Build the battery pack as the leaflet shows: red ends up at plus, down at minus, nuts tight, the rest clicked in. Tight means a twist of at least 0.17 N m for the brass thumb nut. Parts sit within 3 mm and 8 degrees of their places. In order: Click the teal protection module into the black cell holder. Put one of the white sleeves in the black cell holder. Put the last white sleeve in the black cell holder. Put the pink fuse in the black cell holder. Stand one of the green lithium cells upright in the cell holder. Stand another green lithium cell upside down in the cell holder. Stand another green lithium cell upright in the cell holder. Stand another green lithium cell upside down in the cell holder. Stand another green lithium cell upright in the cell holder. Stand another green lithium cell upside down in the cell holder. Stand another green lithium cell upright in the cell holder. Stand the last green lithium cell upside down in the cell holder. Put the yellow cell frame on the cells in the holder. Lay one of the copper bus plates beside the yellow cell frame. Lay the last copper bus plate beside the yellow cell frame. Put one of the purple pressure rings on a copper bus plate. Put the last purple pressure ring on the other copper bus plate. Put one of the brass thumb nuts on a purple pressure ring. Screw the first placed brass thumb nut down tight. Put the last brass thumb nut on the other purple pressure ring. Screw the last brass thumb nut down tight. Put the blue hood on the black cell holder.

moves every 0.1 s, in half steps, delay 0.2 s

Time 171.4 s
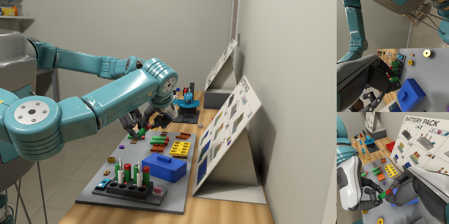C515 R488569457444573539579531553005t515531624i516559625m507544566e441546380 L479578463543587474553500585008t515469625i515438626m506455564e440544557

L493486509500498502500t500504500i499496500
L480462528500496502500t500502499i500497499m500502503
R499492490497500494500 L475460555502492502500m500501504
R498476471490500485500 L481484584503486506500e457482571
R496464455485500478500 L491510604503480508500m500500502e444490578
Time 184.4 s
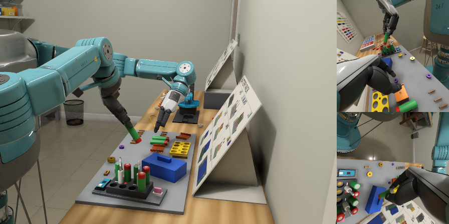C515 R473565446556583495467528590005t516533624i516561625m507545564e435531361 L492584496460592503507500600013t516473625i515433626m506456574e448538539

R517484448504506535500 L508532580501502494500
R517488448506506535500 L506520549
R517492448506506535500
R517502448504506535500
R516518452502506533500
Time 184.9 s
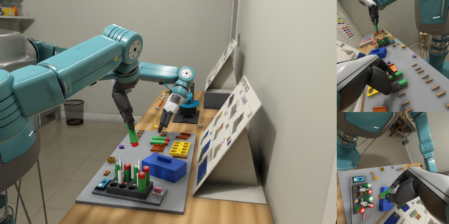C515 R477560431523597497466511593004t515533624i516561625m507545564e434530359 L494593520465594502509501600013t516473625i515433626m506456574e448539539

R510546467501504522500
R506564483500502512500e494524497
R501548494499502504500
hold
R500502500
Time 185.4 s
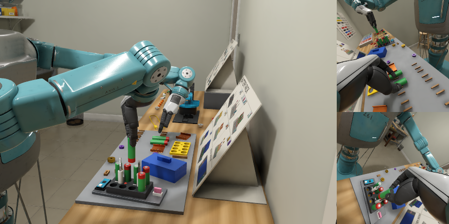C515 R479566421500600500468500595004t515533624i516561625m507545564e434534360 L495593520465594503509500600013t516473625i515433626m506456574e448539538

hold
hold
hold
hold
R500520500 L486520496500504498500
R500544500502500498500 L473538493500508498500
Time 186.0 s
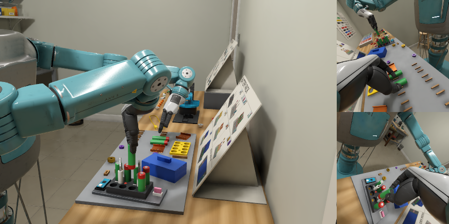C515 R479570421500600500469500595004t515533624i516561625m507545564e434534359 L495593520465594503509500600013t516473625i515433626m506456574e448539538

R500560500 L472540496
R500558500 L482530498e487514527
R500548498 L490524499
R500530500 L494518501
R500514500 L496510501
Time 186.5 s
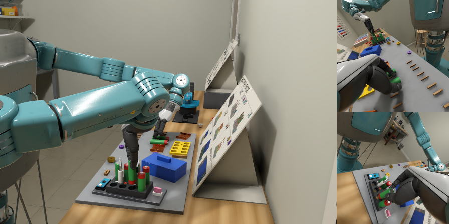C515 R479582421500600501469499595004t515533624i516561625m507545564e432540359 L490601519466594505513499599013t516473625i515433626m506456574e444544548

hold
hold
Lt500497500i500504500
Lt499495500i500506500
Lt500494500i501507500
Lt500495500i501508499
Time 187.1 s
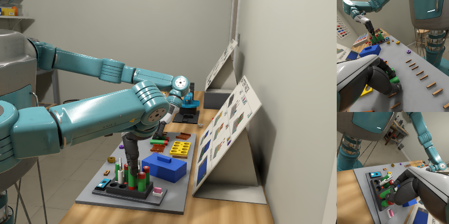C515 R479585421500600501469499595005t515533624i516561625m507545564e432542359 L489602519467594504513500599012t515473625i515434626m506456574e444545548

Lt500500499i501509499
Lt500496499i500505499
Lt500491498i501510497m500500498
Lt501485496i502513495m500500497
Rt503513496m500501499 Lt501484495i502514495m500500497
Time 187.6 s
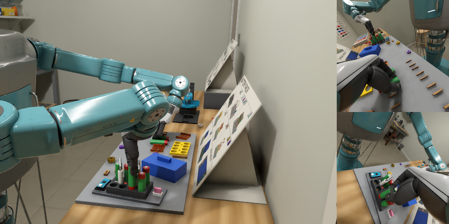C515 R479585420500600501469499595005t515533624i516561625m507545564e432542359 L489602518466594504513500599007t515470625i516440626m506456574e444545548

Lt501486496m500500497
Lm500500497
Lm500500497
hold
Lm500500497
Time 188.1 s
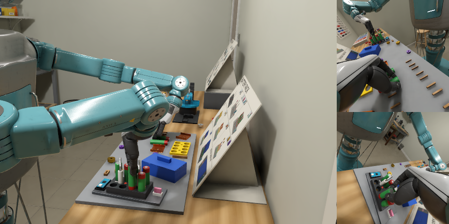C515 R479585421500600501469499595005t516533624i516561625m507545563e432542359 L489602519466594505513500599005t515468625i516441626m506456570e444545549

hold
hold
R500482500 Lm500500497
R500466500
R500470500
Rt501513496 Lm500499498
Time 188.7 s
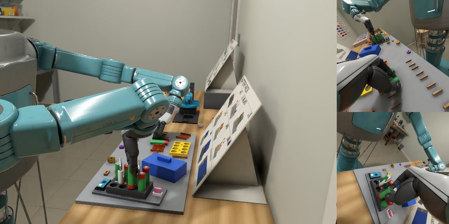C515 R479584420500600501469499595005t517533624i516561625m507545563e432541359 L489602519466594505513500599005t515469625i516441626m506456566e444545549

hold
hold
hold
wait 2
R501512504
R501524506
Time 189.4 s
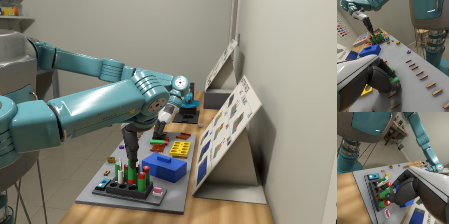C515 R479580420500600501469499595005t516533624i515561625m507546563e432540359 L489602519466594505513500599006t515468625i516441626m507455563e444545549

R501528504
R502524500
R500514500
R500506500
hold
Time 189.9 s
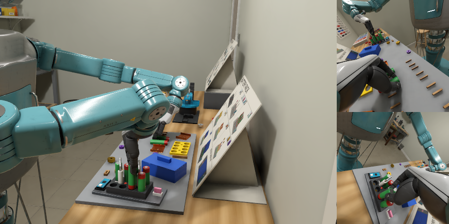C515 R479584421500600501469499595005t516533624i516561625m507546563e432542360 L489602519466594505513500599006t515468625i516441626m507455563e444545549

hold
hold
R500512500 L500492500
R500522500e500502500 L500478500
R500518500 L500450500t501488496i502511496
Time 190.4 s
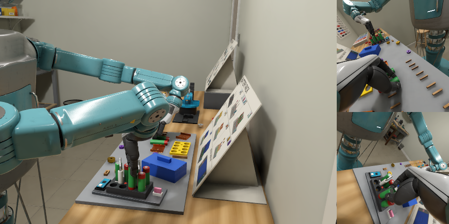C515 R479586421500600501469499595005t516533624i516561625m507545563e432543360 L489602519466594505513500599006t515468625i516441626m507455563e444545549

Rt500510497i501491497 L499432496498500498500t500492498i501507498
Rt500503499i500497499 L494432471498500488500t501493498i501506498m500500501
R500500500t500499500i500501500 L487446444499498478500m500501501
Rt500499500i500501500 L481460425498496469500m500501502e471486555
R500498500t500498500i500502500 L478472419496496465500t501492498i502509497e476488543
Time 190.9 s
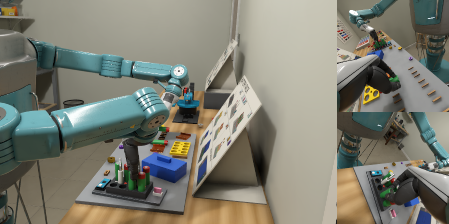C515 R479589421500600501469499595005t516533624i515561625m507546563e432543359 L489590516470595504513500599006t515469624i515440626m507455563e442541555

Rt500498500i500502500 L477480414494496465500t501490498i502510497m500499500
R500494500t501497500i500503500 L477484414494496465500t501489497i502511497m500499499
R502476502498500500500t500497500i500501500m500500502 L479486415494496465500t501487496i501512496
R503454504498504502500t500497500i500502500m500499505 L479488415497496463500t501487496i501514495m500500499
R506446517495516507500t499497500i500502500m499500506 L479490413497496463500t501486496i502514495
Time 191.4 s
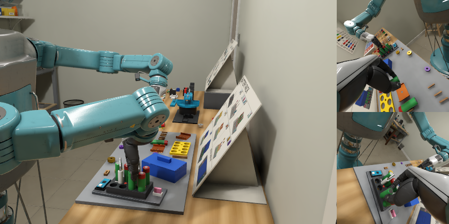C515 R479588421500600501469499595010t516529624i515565625m507545563e432543359 L484583495499600502509498600006t515468625i516440626m507455564e437539564

R511452526490528513500m499499507 L479490413494496465500e512494485
R514462530488532515500 L479490415494498465500
R514470532488532515500m500499504 L478490417496498465500
R514474530488534515500m500500502 L478492419496496465500
R514478530488534515500m500500502 L481494427496496469500
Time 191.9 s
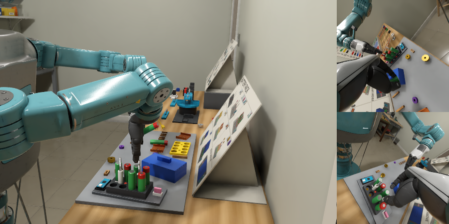C515 R481577426492600495485504599015t515526624i515568625m506544571e436537363 L480580473531595499505499600005t515468624i516440626m507455563e439538562

R514482530488532515500 L488496454496498481500
R514484530488532515500 L496498483499500492500t501488497i501512496
R514484530490534513500m500500501e515474528 Lt501492498i501508498
R514484530490534513500 Lt501493498i501506498
R514486530488532515500 Lm500501501
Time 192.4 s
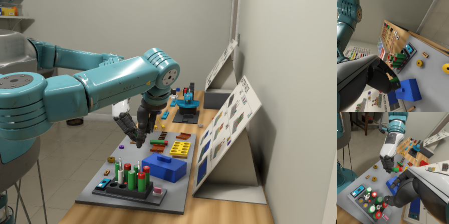C515 R484571433476596489513515598015t515526624i515568625m506544574e441532371 L477578458550586498503500600005t515468625i516440626m507455563e443540553

R514488530488532515500 Lt501493498i501507498
R514488530488532515500 Lm500500502
R513488528488532513500
R513490528488532513500
R515490528488534513500
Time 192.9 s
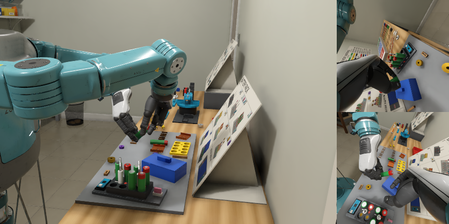C515 R488567441460591489539528588015t515526624i515568625m506543574e444526381 L477578458550586498503500600005t515468624i516439626m507456564e443540554

R514490530488534515500
R512490530490532515500
R513490528490532515500
R513492526488532515500
R513492528488534515500
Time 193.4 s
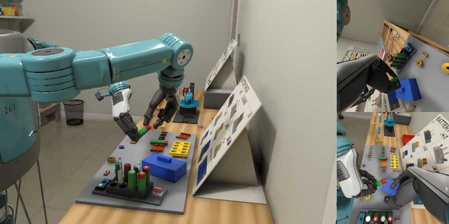C515 R490564449446584494558543570015t515526624i515568625m506543574e446522392 L477578458550586498503500600006t515468624i516439626m507455565e443540554

R513492528488530513500
R508496517493520507500
hold
hold
hold
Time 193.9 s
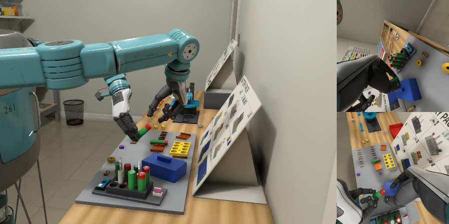C515 R493562456436576502568556548015t515526624i515568625m506543574e447520406 L477578459550586498503500600006t515468624i516439626m507455565e443540554

hold
hold
hold
R493514507499500504500
R486528512501500506500
R482532512501500506500
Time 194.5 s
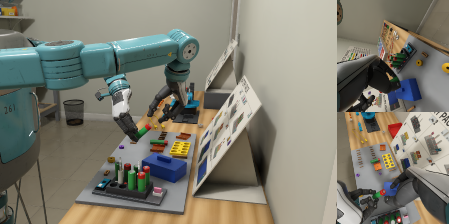C515 R493562456436576502568556548015t515526624i515568625m506543574e447520405 L477578458550586498503500600006t515468624i516439626m507455565e443540554

R483524508501502504500
R483520504e501506476
R486516502
hold
hold
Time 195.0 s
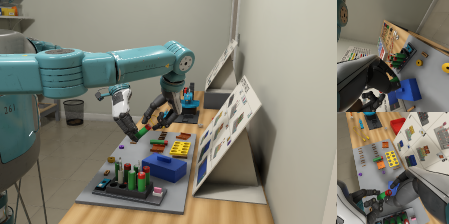C515 R488569458433574503566558548015t515526624i515568625m506544574e447524403 L477578458550586498503500600006t515468624i516439626m507455565e443540554

R500500500
Rt500505500i500496500
hold
Rt500505500i500496500
Rt500504500i500495500
Rt500504500
Rt500504500
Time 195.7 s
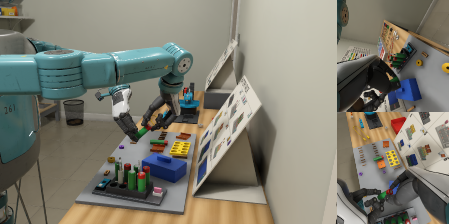C515 R488569458433574504566558548009t515530624i516565625m506544574e447524401 L477578458550586498503500600006t515468624i516439626m507455565e443540554

Rt500504499i501496499
Rt500508497i501491497m500500497
Rt501512495i502487495
Rt501512496m500500497
Rt501513496i502488496m500500497
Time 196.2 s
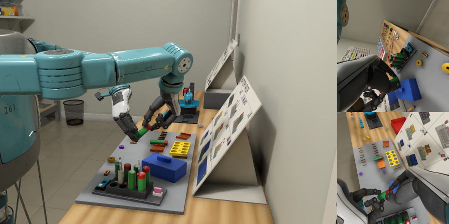C515 R488569458433574504566558548005t516532625i516562626m506544574e447524401 L477578458550586498503500600006t515468624i516439626m507455565e443540554

Rm500500497 L500500500
Rm500500497 Lt501497499i500504499
L500498500t499500500i500501500
Rm500500497 Lt500501500i500499500
L498496500t500502500i500498500
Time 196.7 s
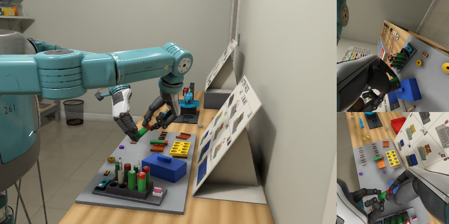C515 R488570458433574504566558548004t516533624i516561625m506544568e447524401 L477578458550586498503500600006t515468624i516439626m507455565e443540554

Lt500502500i500498500
Rm500500497 Lt500503500i500497500
L490484503t500505500i499494499m500501503
L473454509500496502500t500503500m500501505
Rm500501499 L463434522498488504500m500499504
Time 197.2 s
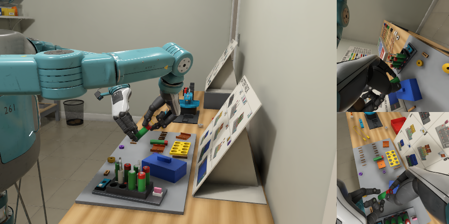C515 R488569458433574504566558548004t515533624i516561625m507544565e447524401 L477577458550586498503500600011t515472625i516436626m507455565e443540554

L464438542493476509500i500499500m500499503
R495492489501498494500 L475452557490468513500m500500502
R487478472500496482500 L484466562492466513500i500501500m499500502
R479464455502494472500 L490476559492466513500m499500502
R475458444502492468500 L492482560492464513500e470484545
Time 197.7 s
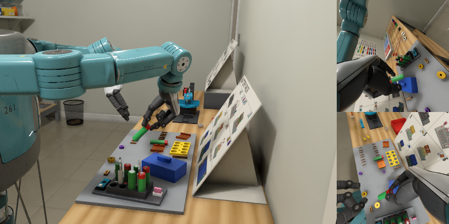C515 R487569457435576503567556549005t515533624i516561625m507545563e447524399 L469563468545589502485505599016t515474624i515431625m507455571e440534560

R471458442502492466500 L494486562492464513500m500500502
R469460444500492466500 L498488562492466513500
R469464442500492466500 L498492560490466513500m500501501
R471470442502490466500 L498494560492464513500m500501501
R469478442502490466500 L500496563493464511500
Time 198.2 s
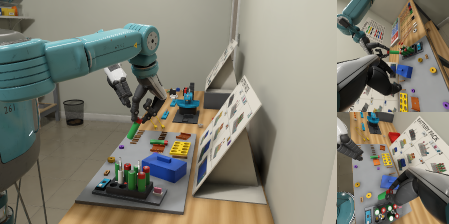C515 R481559442461592500578533554005t515533624i516561625m507545563e441518372 L467559484532594507455509589015t515474624i515432625m506456573e432531572

R469486440500490466500 L502496563493466511500
R471506442500492468500e439508424 L502498563490466513500
R473534446500492470500e437522427 L502498563492466513500
R479558459501494476500e448530447 L504500561492464513500
R489576478 L504500561492464513500
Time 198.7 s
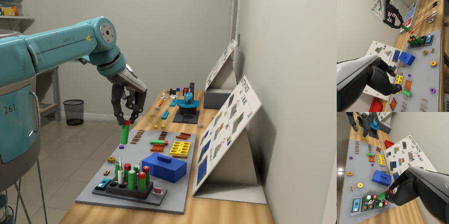C515 R475556428489599500580509560005t515533624i516561625m507545563e427517351 L466559499521598507431509571015t515474624i515432625m506457574e422530582

R497564494 L504502563492466513500
R500536500 L504502565492466513500
L506502563491466511500
L504504563491466511500
L504504549495472509500
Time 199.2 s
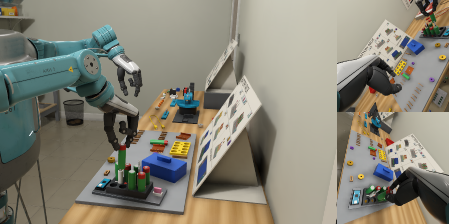C515 R473570423499600500579501562005t515533624i516561625m507545563e420524343 L467559517506600503410504543015t515474624i515432625m506457574e411529589

L503502525497486506500
hold
hold
R498500500500500498500
hold
